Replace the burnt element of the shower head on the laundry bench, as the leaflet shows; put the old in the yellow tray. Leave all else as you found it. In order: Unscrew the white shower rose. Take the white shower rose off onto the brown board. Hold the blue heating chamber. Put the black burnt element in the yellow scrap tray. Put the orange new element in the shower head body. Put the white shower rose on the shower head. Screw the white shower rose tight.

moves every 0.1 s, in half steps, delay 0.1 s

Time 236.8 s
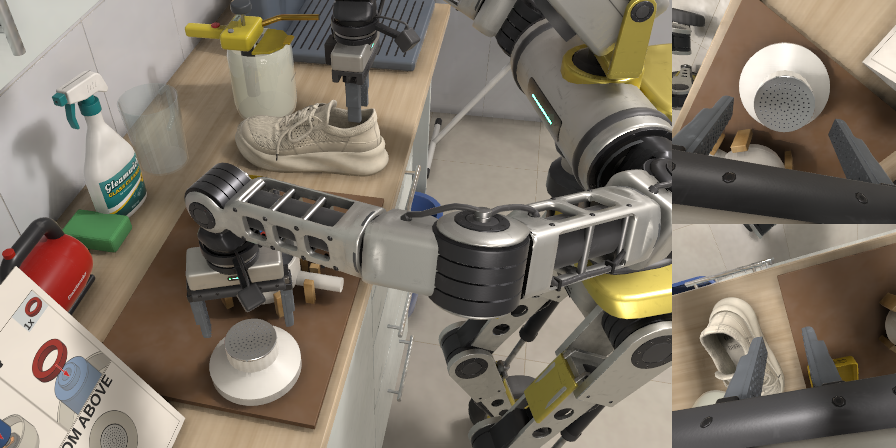C543 R501654486500600500473500404036e517611555 L462675396500600500401500487095e525614361

L498542506
L498550504
L498544502
L500532500
L500516500
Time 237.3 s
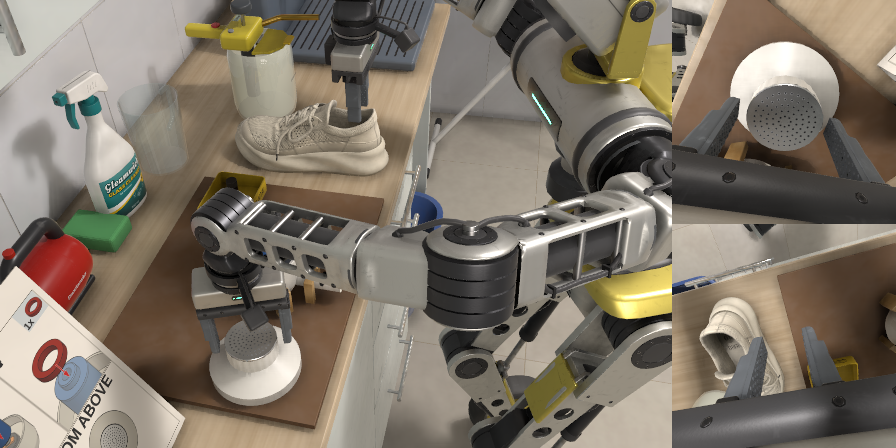C543 R501654486500600500473500404036e517611555 L461686397500600500401500487084e523619362

hold
L500500500
L500500500500500500471
hold
hold
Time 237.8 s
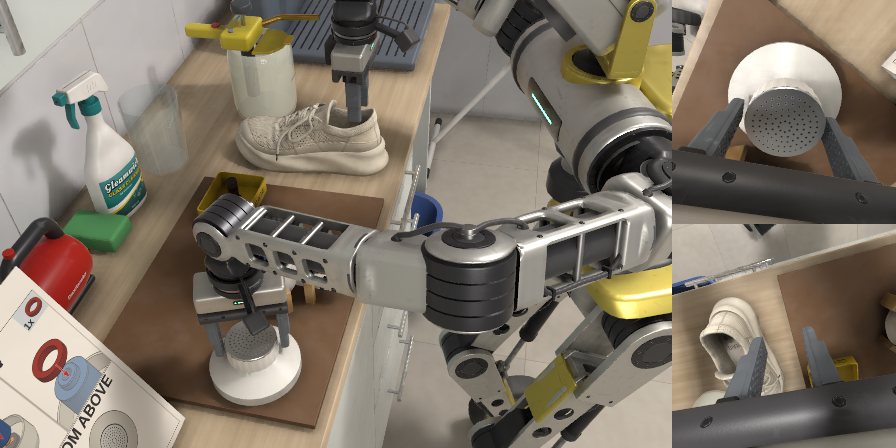C543 R501654486500600500473500404036e517611555 L461687397500600500401500487069e523619362

hold
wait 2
L500464500
L498428500
L498404500
L502398502
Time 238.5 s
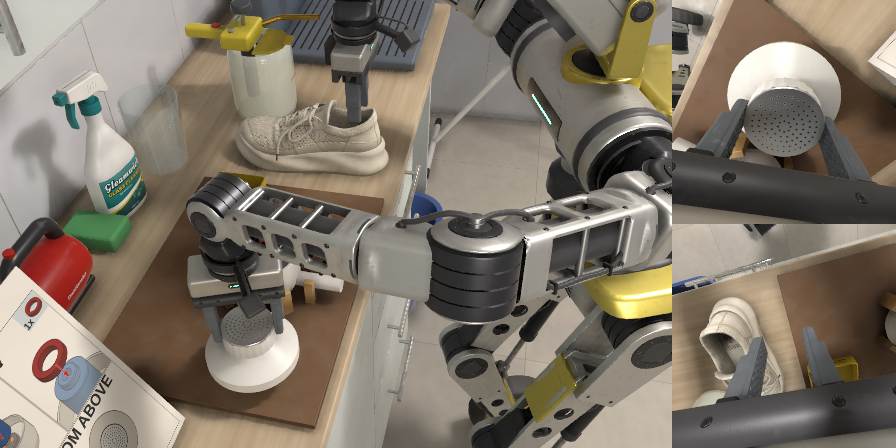C543 R501654486500600500473500404036e517611555 L461674396500600500401500487069e525614362

L502394512
L502400524500496500500
L500426548500486500500
L497456570498476500500
L497482590498470500500
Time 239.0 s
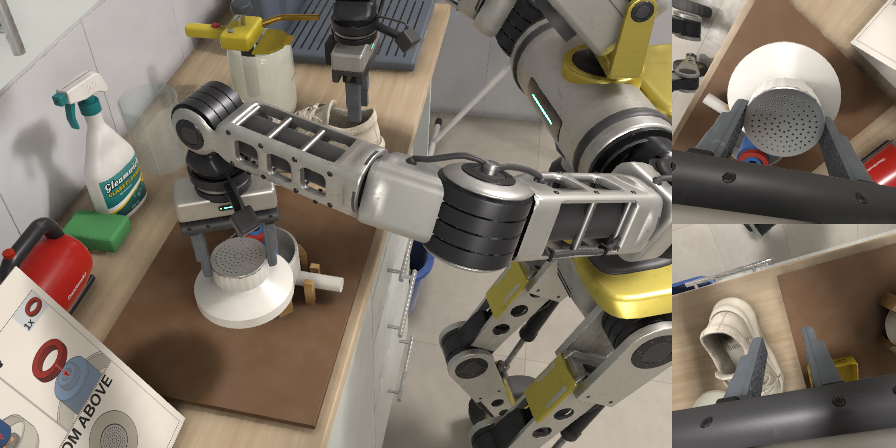C543 R501654486500600500473500404036e517611555 L461652406500600500403500477069e524604371

L499496600500466500500
L501502606502466500500
L501508602502468500500
L499530578500476500500
L498550546500486500500
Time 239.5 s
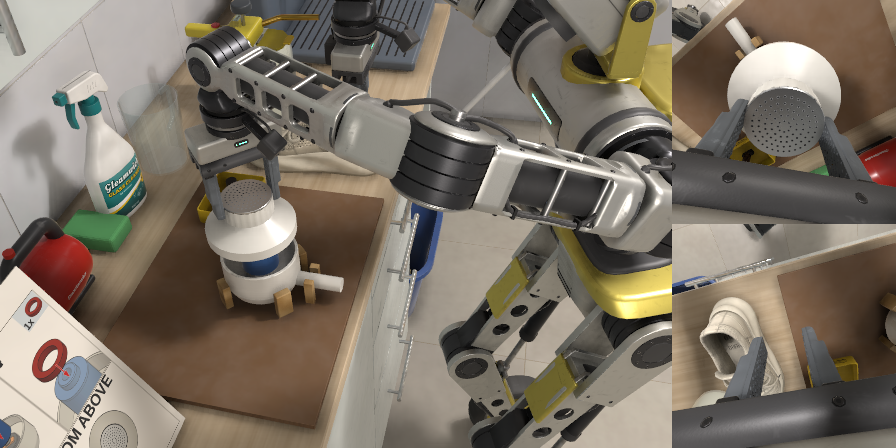C543 R501654486500600500473500404036e517611555 L462654433500600500413500450069e518604389

L498558518
L500554504
L502542500
L502532498
L500526498
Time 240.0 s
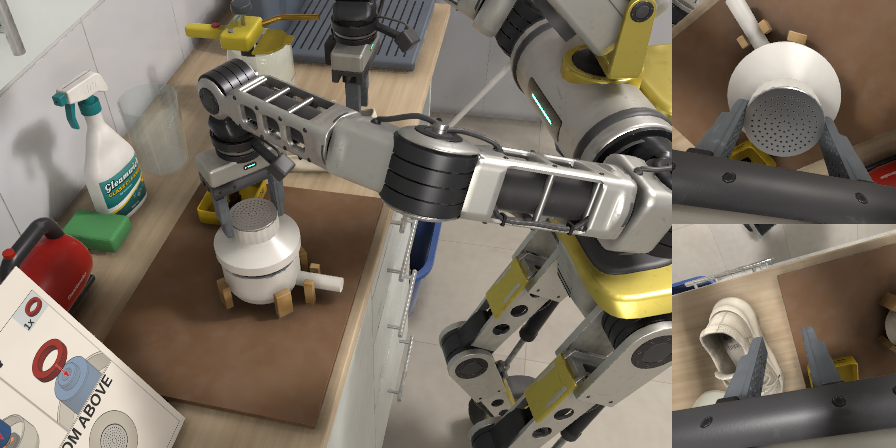C543 R501654486500600500473500404036e517611555 L462667435500600500414500448069e516609388

L500524500
L502514502
L502506500
hold
hold
L500506500500546500500e500500500
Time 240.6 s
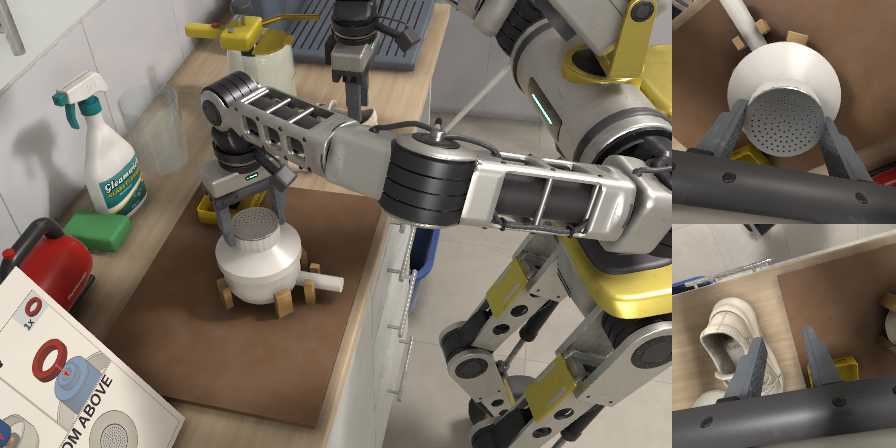C543 R501654486500600500473500404036e517611555 L462669435500600500414500448069e516611388

L500506500500592500500
L500506500500610500500
L500506500500612500500
L500506500500612500500
L500506500500612500500
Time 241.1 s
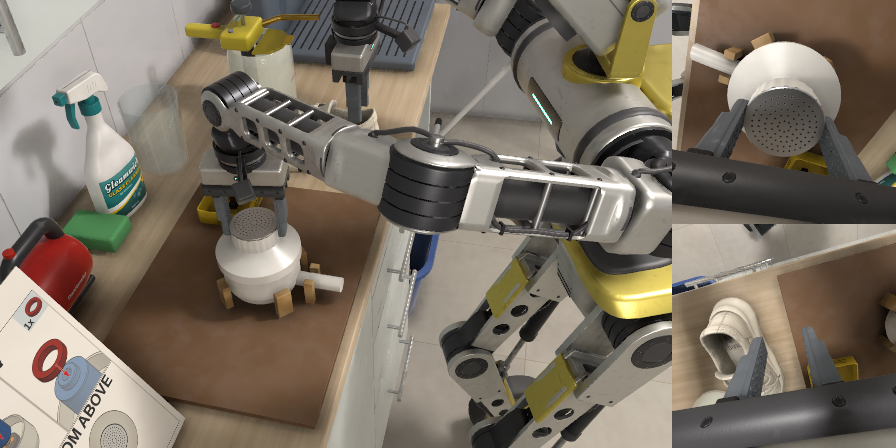C543 R501654486500600500473500404036e517611555 L462670435500600500405500530069e516613387

L500506500500612500500
L500506500500610500500
L498506500500610500500
L498506500500612500500
L498506500500612500500
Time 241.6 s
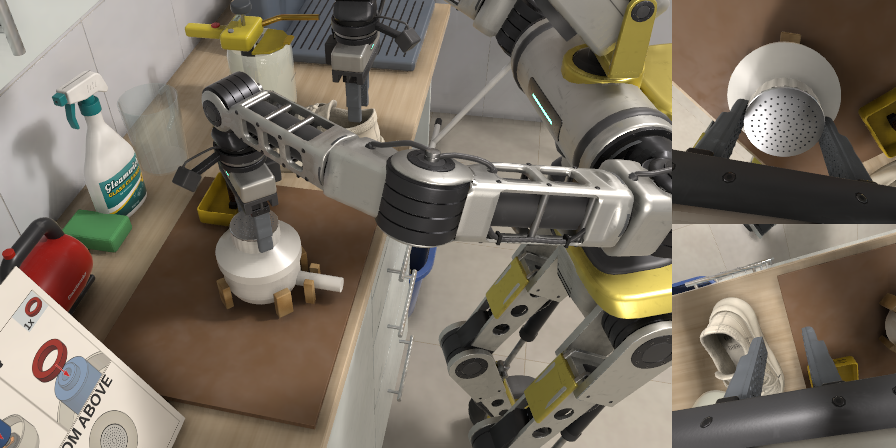C543 R501654486500600500473500404036e517611555 L462670435500600500477500597069e515616386

L498506502500612500500
L498506502500612500500
L498506502500612500500
L498506502500612500500
L498506502500612500500
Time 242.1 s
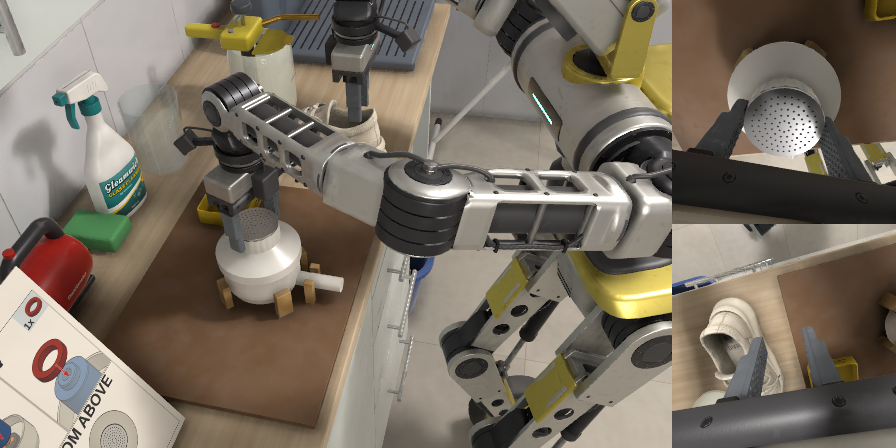C543 R501654486500600500473500404036e517611555 L462670435500600500573500569069e514618386

L498506504500612500500
L500506504500612500500
L500506504500612500500
L500506504500612500500
L500506504500612500500
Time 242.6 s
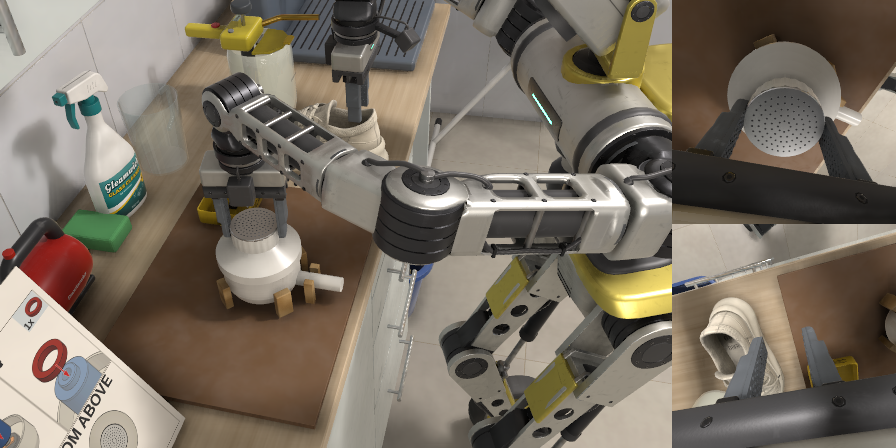C543 R501654486500600500473500404036e517611555 L462670435500600500596500472069e514620386

L500506502502612500500
L500506502502612498500e500502500
L502506504500612500500
L502506502500612500500
L502506502500612500500
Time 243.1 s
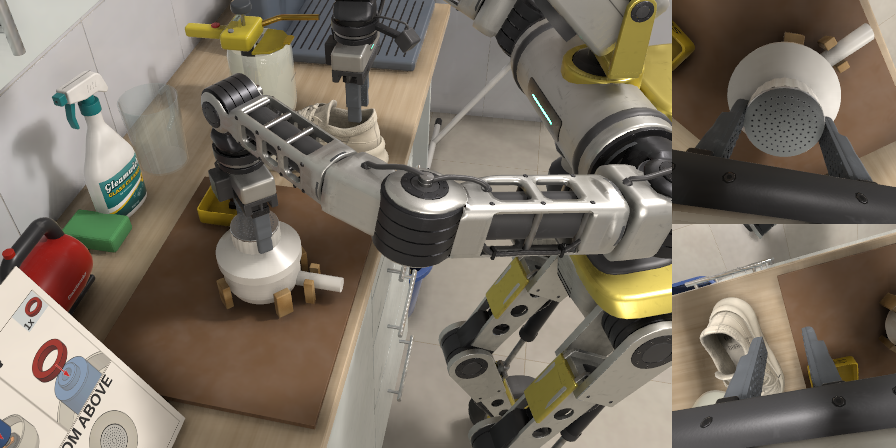C543 R501654486500600500473500404036e517611555 L462670435499600500525500403069e514621385

L502506502500612498500
L500506502500604498514
L500506502500566500512
L500504500500524500500
hold
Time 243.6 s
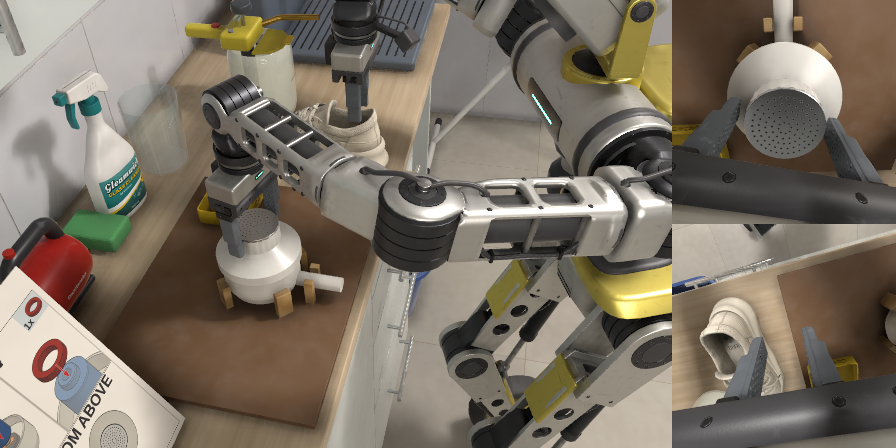C543 R501654486500600500473500404036e517611555 L461671435500600500446500416081e514623385

hold
hold
L500500500500454500500
L502500500500408500500
L500500500500390500500
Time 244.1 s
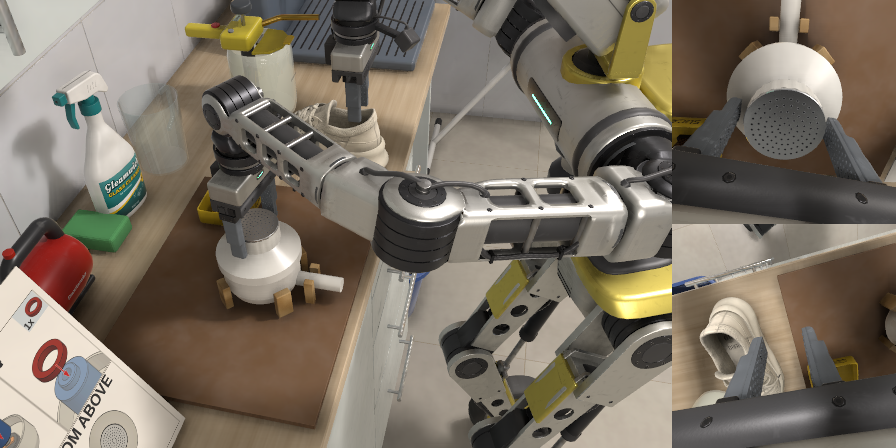C543 R501654486500600500473500404036e517611555 L462671435500600500478500403081e514622385

L500500500500390500500
L500500500500390500500
L500500500500390500500
L500500500500388500500
L500500500500388500500e502490500
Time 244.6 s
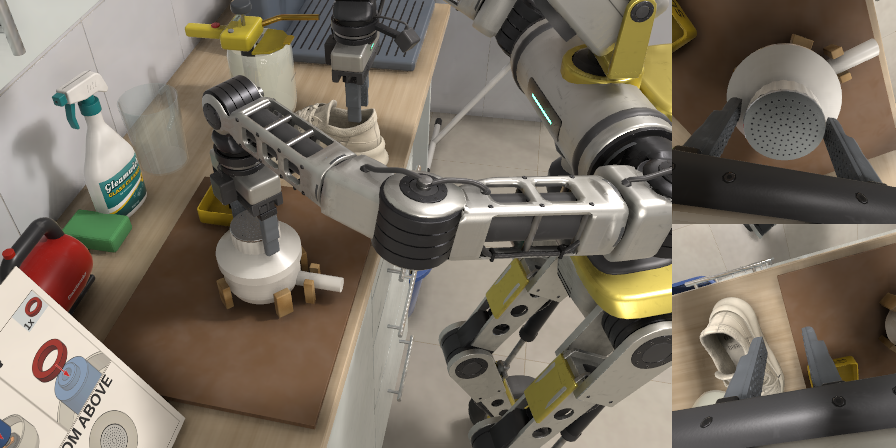C543 R501654486500600500473500404036e517611555 L462671435500600500580500440081e514621385

L500500500500390500500
L500498500500390500500
L500500500500390500500
L500500502500390500500
L500500502500390500500
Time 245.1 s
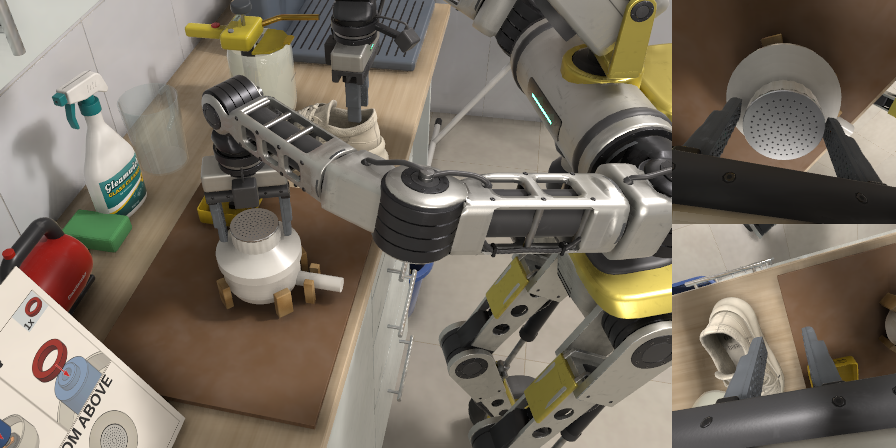C543 R501654486500600500473500404036e517611555 L462671435500600500592500539081e514619386

L500500500500390500500
L500500498500390500500
L500500498500390500500e504484500
L500500500500388500500
L500500502500388500500
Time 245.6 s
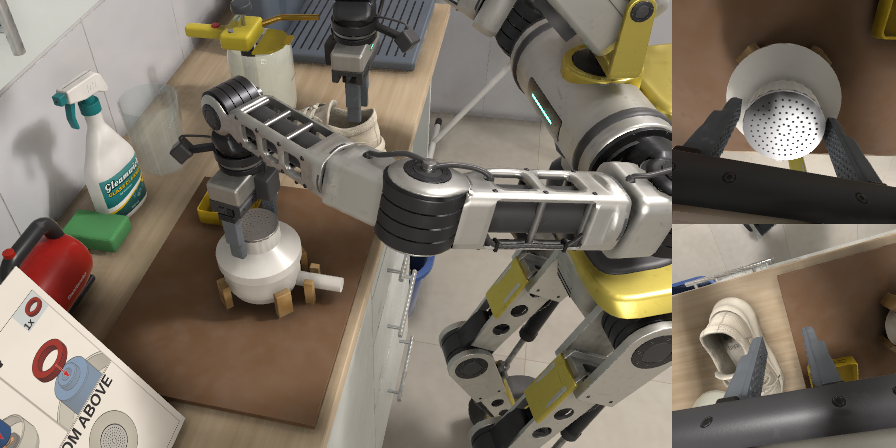C543 R501654486500600500473500404036e517611555 L462671435500600500513500599081e515617386

L500500502500390500500
L500500500500390500500
L502500500500390500500
L500500498500398500500
L500500498498436500500
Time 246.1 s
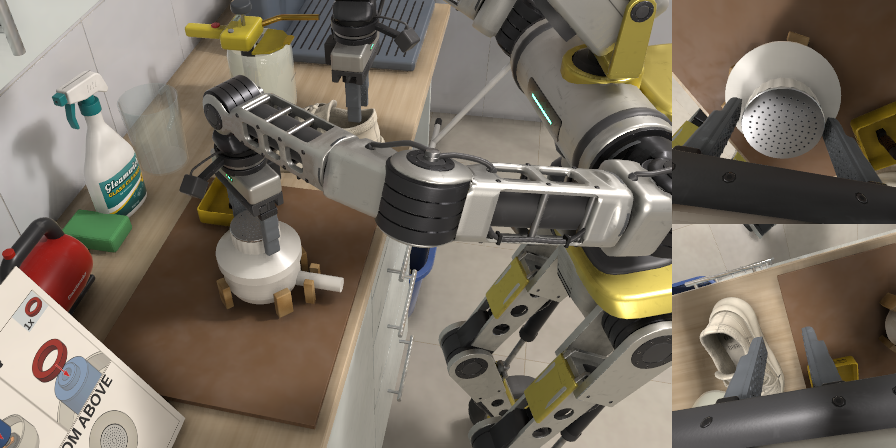C543 R501654486500600500473500404036e517611555 L462671435500600500429500571081e515614386

L500500500500476500500
hold
L500500500500500500474
hold
hold
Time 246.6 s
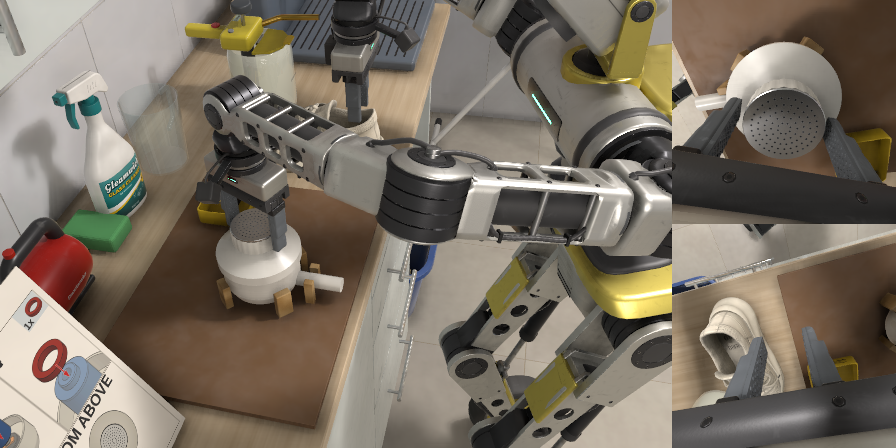C543 R501654486500600500473500404036e517611555 L462671435500600500422500563069e515614387

hold
L500500500500508500500
L500500500500548500500
L500500500500588500500
L498500500500606500500
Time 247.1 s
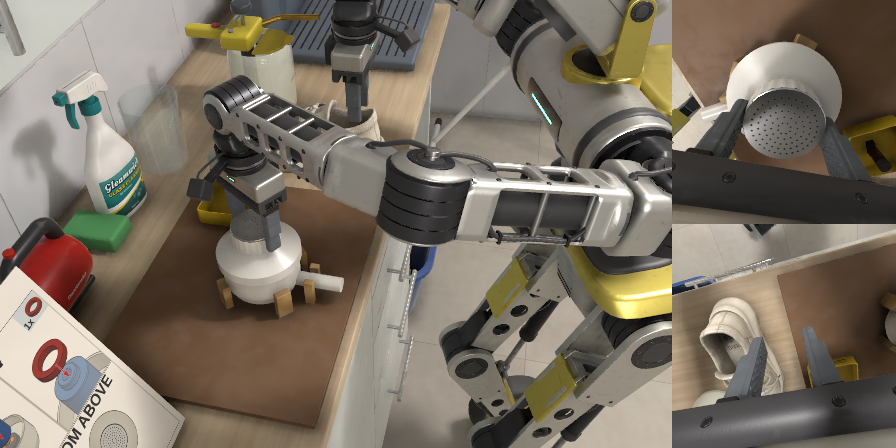C543 R501654486500600500473500404036e517611555 L462671435500600500448500585069e515615386

L498500502500610500500
L498500502500610500500
L498500502500610500500
L498500502500612500500
L500500502500612500500
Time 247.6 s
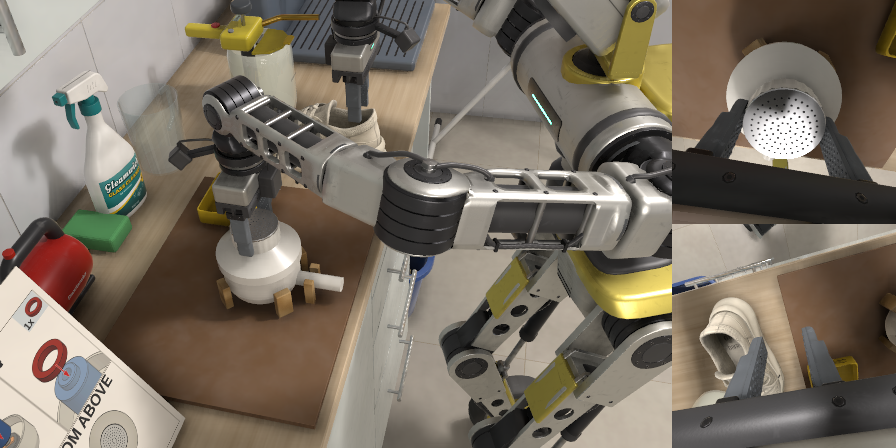C543 R501654486500600500473500404036e517611555 L462671435500600499557500582069e514618386

L500500502502610500500
L498500502502610500500
L500500504502610500500
L500500504502610500500
L500500504502612500500
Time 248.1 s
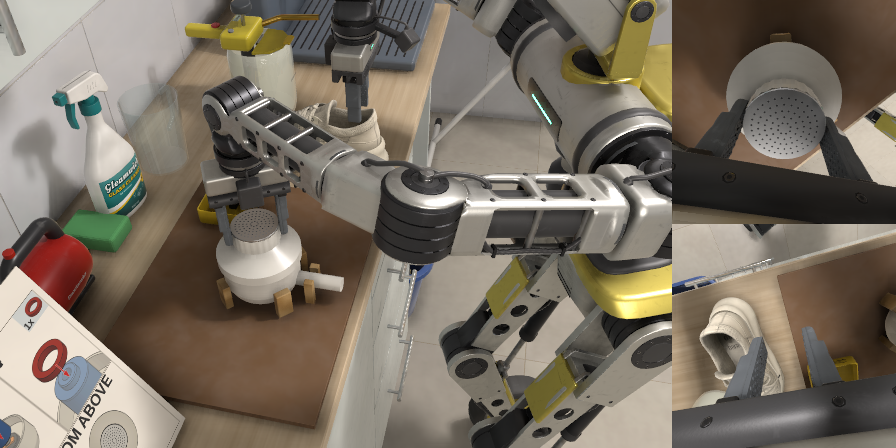C543 R501654486500600500473500404036e517611555 L462671435500600499600500504069e514620386

L500500504502612500500
L500500502502610500500
L500500502502610500500
L500500502500610500500
L500500502500610500500e500496502
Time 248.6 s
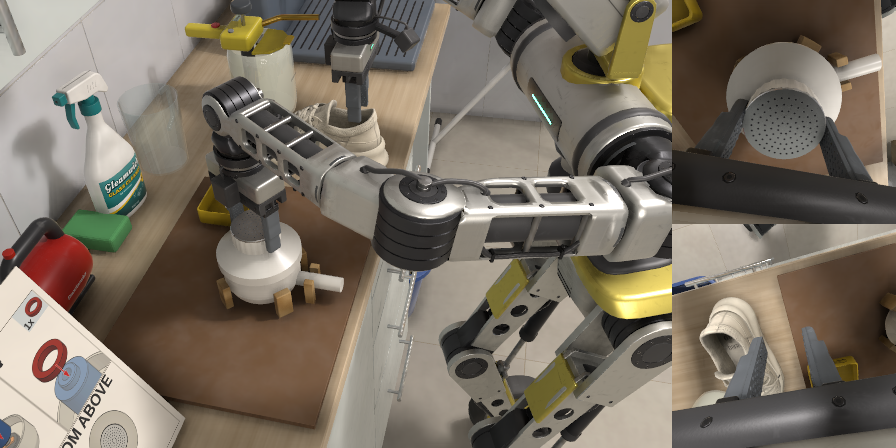C543 R501654486500600500473500404036e517611555 L462671435500600500553500415069e514622385

L500500502500610500500
L500500502500612500500
L502500502500612500500
L502500500502602500514
L500500500502564500512
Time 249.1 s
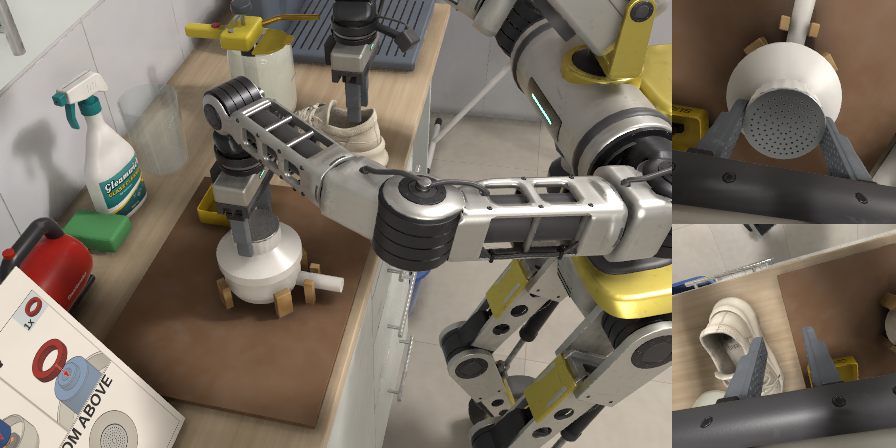C543 R501654486500600500473500404036e517611555 L462671435500600500455500411082e514623385

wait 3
L500500500500500500500
hold
hold
L500500500500454500500
L500500500500408500500
